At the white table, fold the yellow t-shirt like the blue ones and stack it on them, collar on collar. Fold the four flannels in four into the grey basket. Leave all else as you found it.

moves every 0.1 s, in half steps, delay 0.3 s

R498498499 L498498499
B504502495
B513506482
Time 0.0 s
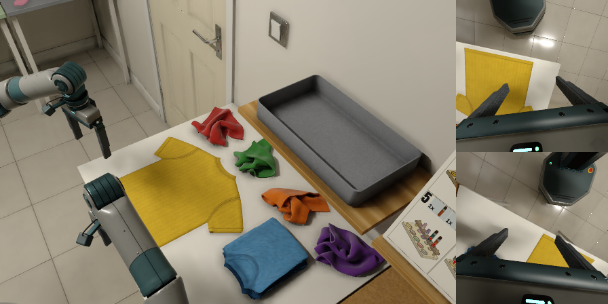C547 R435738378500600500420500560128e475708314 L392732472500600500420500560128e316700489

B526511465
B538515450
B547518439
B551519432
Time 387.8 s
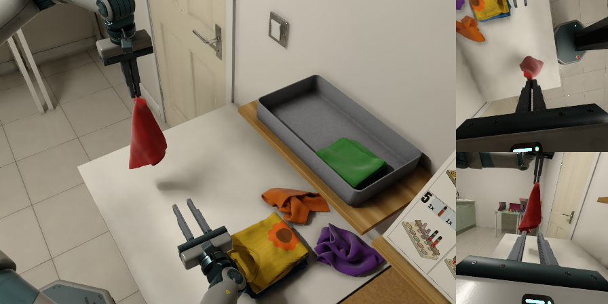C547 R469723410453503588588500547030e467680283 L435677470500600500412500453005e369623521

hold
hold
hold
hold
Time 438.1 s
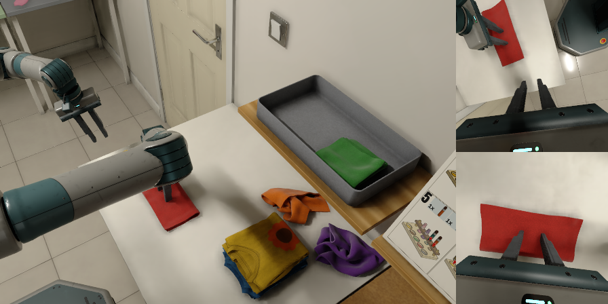C547 R446778459500600500445500584045e466660393 L393737488523597502410522462029e310694532

hold
R499502496
R499504496
hold
R499502496500500500490
R499502496500500500490
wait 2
R499504496500500500494
hold
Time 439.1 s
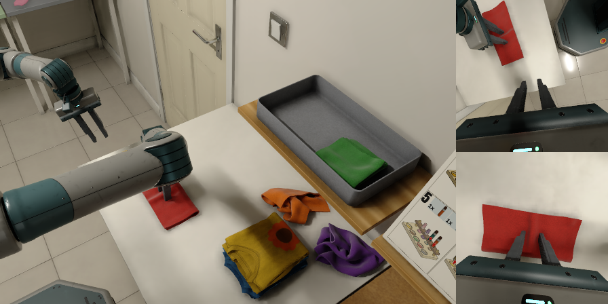C547 R446778459500600500445500583036e466660393 L393737488523597502410522462029e310694532

R499504496500500500490
R499502496500500500490
R499502496500500500493
R499504496
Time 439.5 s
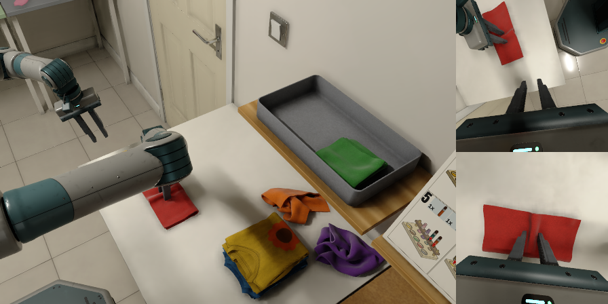C547 R446778460500600500445500583021e466661393 L393737488523597502410522462029e310694532

hold
hold
R501502496500500500493
hold
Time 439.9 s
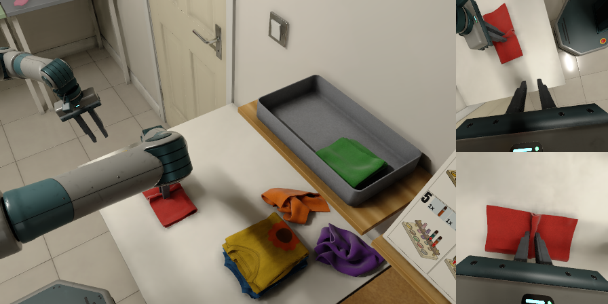C547 R446778460500600500445500583015e466661393 L393737488523597502410522462029e310694532

R501504496500500500495
R501504496500500500495
R501504496500500500495
R501504496500500500495
hold
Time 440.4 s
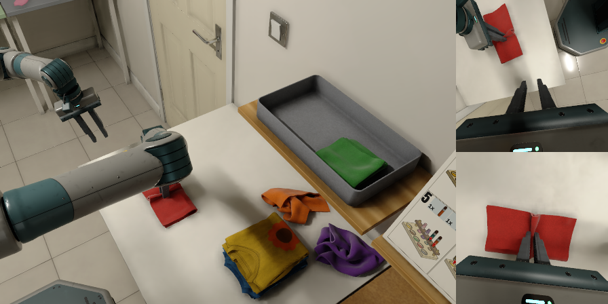C547 R446778460500600500445500583009e466661393 L393737488523597502410522462029e311694532

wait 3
R501490496
R500478494
R500464494499502498500
R500454494
R499446496
R498440494
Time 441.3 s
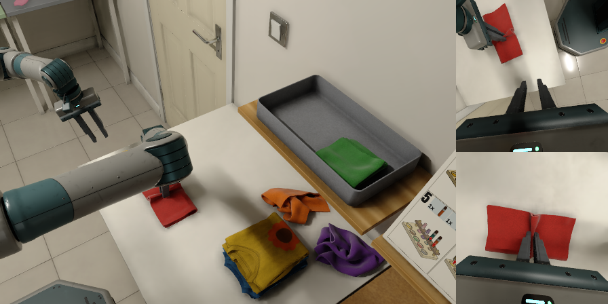C547 R446776459500600500445500583008e467659393 L393737488523597502410522462029e311694532

R501434496
R500432494
R501428496
R499428496
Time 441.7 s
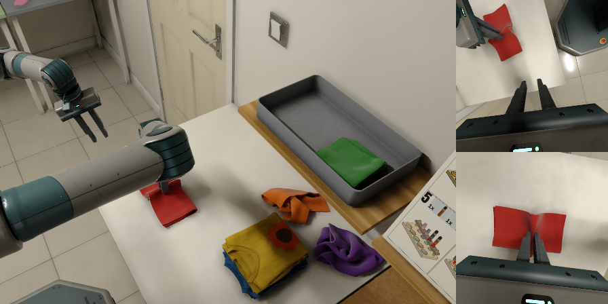C547 R446768459500600500445500584008e468652391 L393737488523597502410522462029e310694532

R501426496e502448491
R499428496e501448489
R499430496e500452492
R499434496e501460489
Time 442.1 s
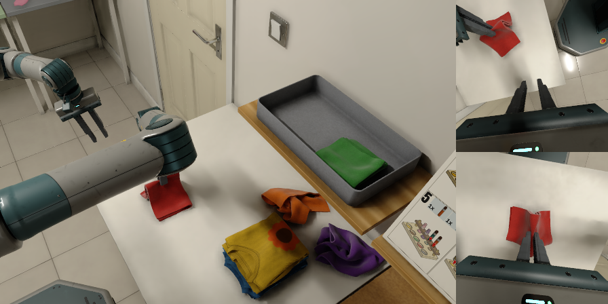C547 R446755459500600500445500584008e469644389 L393737488523597502410522462029e310694532

R501438496e501466489
R501444496
R499452496
R499460498
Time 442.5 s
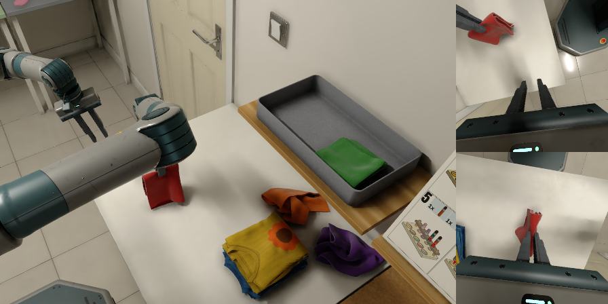C547 R446744458500600500445500584008e469636387 L393737488523597502410522462029e310694532

R499474498
R499484498
hold
hold
